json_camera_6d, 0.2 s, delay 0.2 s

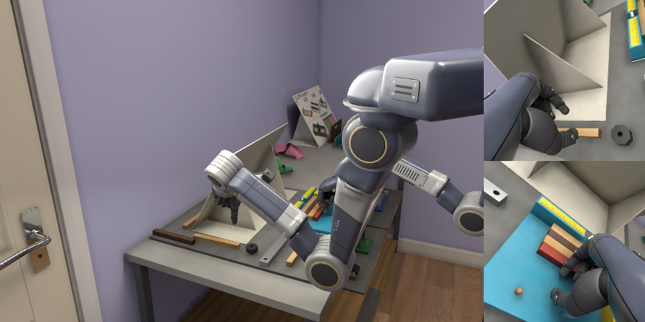R 278 159 1215, 3 95 30, -88 -12 46, 10, tips 16 29 124, 16 63 125, 6 44 74, -10 40 66, -21 40 59. L -20 146 1053, 4 88 48, 3 48 -88, 12, tips 15 -28 125, 15 -66 126, 7 -44 74, -10 -40 66, -21 -39 59. Base. Camera 596, -4 -95 -32
{"right": {"position": [0.278, 0.159, 1.215], "rotation": [-0.479, 0.280, -0.832, -0.878, -0.124, 0.463], "gripper": 0.010, "thumb": [0.016, 0.029, 0.124], "index": [0.016, 0.063, 0.125], "middle": [0.006, 0.044, 0.074], "ring": [-0.010, 0.040, 0.066], "little": [-0.021, 0.040, 0.059]}, "left": {"position": [-0.020, 0.146, 1.053], "rotation": [0.999, -0.047, 0.012, 0.033, 0.476, -0.879], "gripper": 0.012, "thumb": [0.015, -0.028, 0.125], "index": [0.015, -0.066, 0.126], "middle": [0.007, -0.044, 0.074], "ring": [-0.010, -0.040, 0.066], "little": [-0.021, -0.039, 0.059]}, "base": [0.000, 0.000, 0.000]}

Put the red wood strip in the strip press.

{"right": {"position": [0.281, 0.158, 1.214], "rotation": [-0.479, 0.280, -0.832, -0.877, -0.126, 0.463], "gripper": 0.012, "thumb": [0.015, 0.029, 0.124], "index": [0.015, 0.067, 0.126], "middle": [0.006, 0.044, 0.074], "ring": [-0.010, 0.040, 0.066], "little": [-0.021, 0.040, 0.059]}, "left": {"position": [-0.016, 0.161, 1.053], "rotation": [0.998, -0.010, -0.058, -0.047, 0.465, -0.884], "gripper": 0.016, "thumb": [0.015, -0.025, 0.125], "index": [0.015, -0.069, 0.126], "middle": [0.007, -0.044, 0.074], "ring": [-0.010, -0.040, 0.066], "little": [-0.021, -0.039, 0.059]}, "base": [0.000, 0.000, 0.000]}
